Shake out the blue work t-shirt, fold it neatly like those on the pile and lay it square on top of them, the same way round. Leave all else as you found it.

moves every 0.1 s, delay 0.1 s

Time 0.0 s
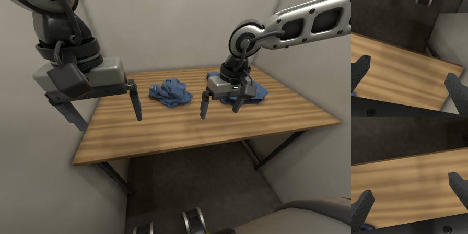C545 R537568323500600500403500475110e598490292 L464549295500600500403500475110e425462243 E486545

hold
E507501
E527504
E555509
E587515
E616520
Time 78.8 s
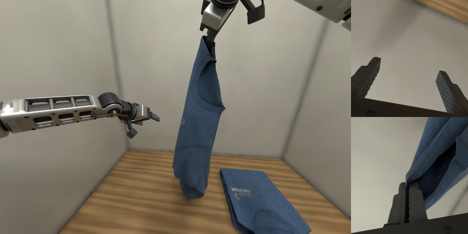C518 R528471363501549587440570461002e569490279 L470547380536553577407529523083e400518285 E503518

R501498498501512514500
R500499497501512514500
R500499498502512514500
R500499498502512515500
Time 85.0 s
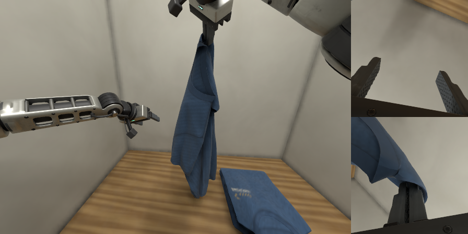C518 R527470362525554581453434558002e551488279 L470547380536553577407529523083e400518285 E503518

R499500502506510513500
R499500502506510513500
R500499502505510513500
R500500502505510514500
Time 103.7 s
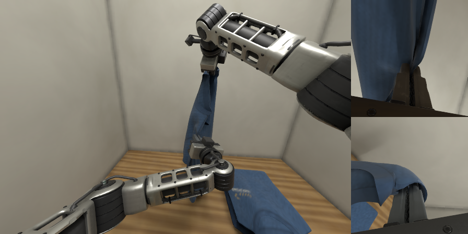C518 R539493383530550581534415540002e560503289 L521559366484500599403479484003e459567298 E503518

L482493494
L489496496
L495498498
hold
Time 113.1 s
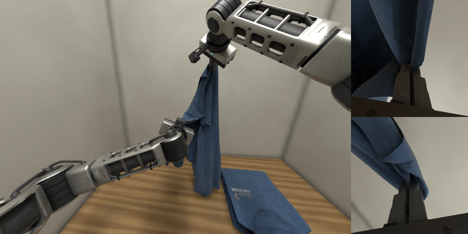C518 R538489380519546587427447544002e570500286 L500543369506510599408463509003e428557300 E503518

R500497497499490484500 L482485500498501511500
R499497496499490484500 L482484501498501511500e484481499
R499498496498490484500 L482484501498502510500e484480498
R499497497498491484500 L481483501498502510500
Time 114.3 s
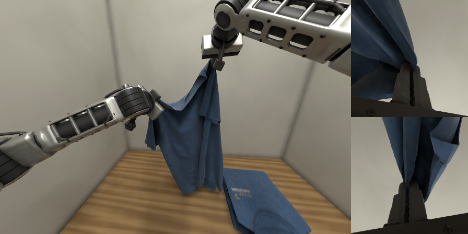C518 R538486375512541590401515507002e578497282 L477521371506521598434428520003e410536295 E503518

R500498496498490484500 L483482502498501511500
R499499496498491484500 L483482502498501510500
R499498495499491484500 L484483501498501510500
R499498495499491484500 L484483500499502510500
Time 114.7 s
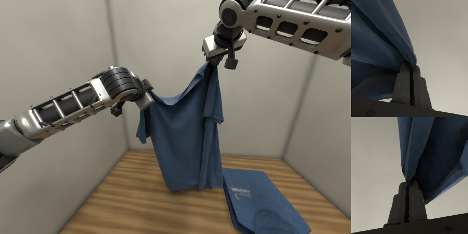C518 R537485374509541591408537492002e580496280 L470513371505525597446419523003e407531293 E503518

R500498496499492483500 L485483501499502509500
R500499496499492483500 L486482502499503509500
R500499496499493483500 L487482502499503509500e495486494
R500498496500493483500 L487483501499503509500
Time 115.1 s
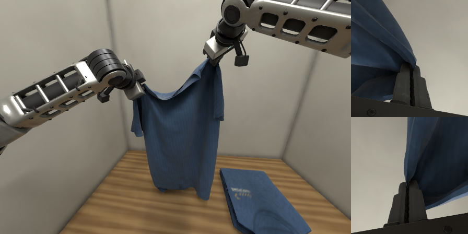C518 R537485372508540591419556482002e582496279 L464507372504527596457414526003e405527291 E503518

R500498495500493482500 L487483501499503509500
R500499495500493482500 L488483501499503509500
R500499495500493483500 L489482501499502509500
R500498495499493483500e503495494 L489482500499502509500
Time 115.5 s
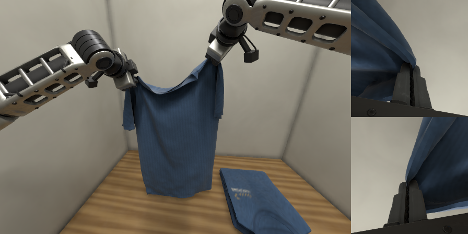C518 R537484370508538592439575475002e583495278 L459500372505529595470409530003e403522289 E503518

R501498495499493483500e502494493 L489483500499503509500
R500498495500493483500 L488483500499503509500
R499499495500493482500 L489483501500503509500
R499499495500493482500 L490483501500503509500
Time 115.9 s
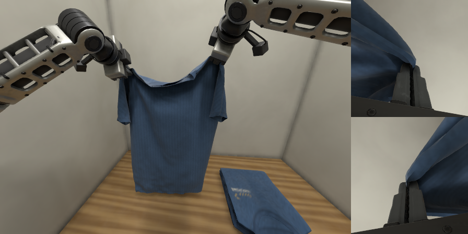C518 R537483368508536593462587469002e584493276 L454492373505532595483407532003e404518288 E503518

R500499495500493483500 L490483500499503510500
R500498496500494484500 L490484499499502509500
R500499497500495487500 L493488500499502507500
R500500498500497491500 L495492500500501504500
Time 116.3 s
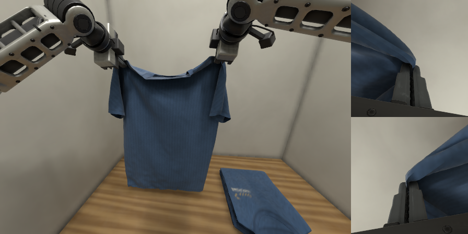C518 R537483366508534594489594466002e586492274 L450485373504534594498406534003e404514287 E503518

hold
hold
hold
hold
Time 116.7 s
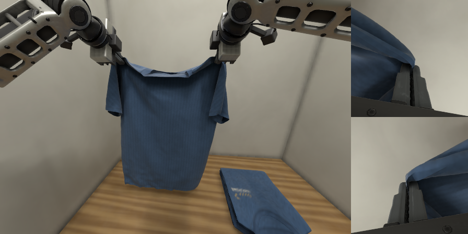C518 R537483366508534594497594466002e586492274 L448483373504534594501406534003e405512286 E503518

hold
R500501500
hold
L500500500500500501500
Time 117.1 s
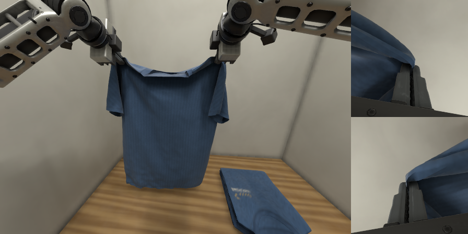C518 R537483366508534594497594466002e586492274 L448483373504534594501406534003e405512286 E503518

hold
hold
L500499500
hold
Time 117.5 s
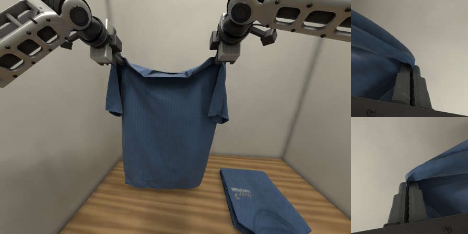C518 R537483366508534594497594466002e586492274 L448483373504534594502406534003e405512286 E503518

hold
hold
hold
hold
hold
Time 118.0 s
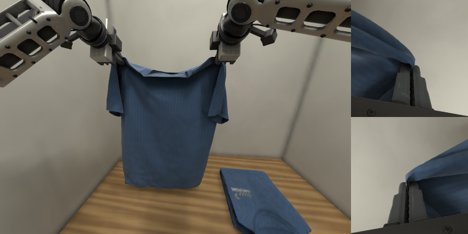C518 R537483366508534594497594466002e586492274 L448483373504534594502406534003e405512286 E503518

hold
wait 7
R502499493496500500500 L500499493497501500500
R504497485493500500500 L500498486493502500500
R506494476489500500500 L500496477489502501500
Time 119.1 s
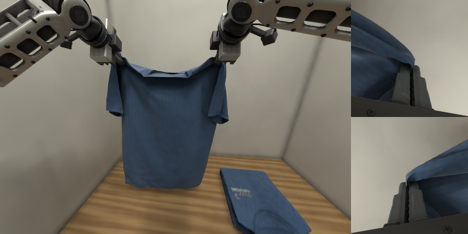C518 R537483365508536593497593464002e586492274 L449483372504535593502406535003e405512286 E503518

R507494472487500501500 L500496472487502501500
R506496477489500501500e501491490 L501496477489502501500
R505490489496500500500 L501489490495502501500
R504450521515500499500 L503450522515501499500e517482500
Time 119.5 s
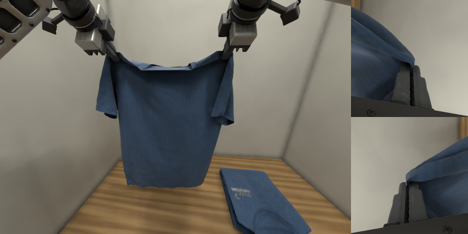C518 R540481355507550586496587450002e587489270 L449482362507550587504413550003e406507285 E503518

R503414546532500497500 L505414546532500497500e530478504
R502433536527501497500 L503432536527499498500
R501481510509501499500 L500481510510499500500
R499544475485500502500 L497543477485500501500
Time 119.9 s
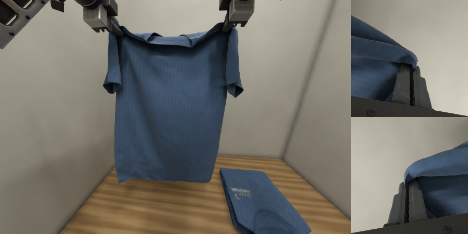C518 R541457366509523597498597477002e579486271 L450457374508523597502403523003e415500285 E503518

R499584450468499503500e532509491 L495584455468500502500
R500567459473500502500 L496567463473500503500
R501519487490500500500 L498520489491500502500
R502456526515500498500 L502458524515501498500e513487501
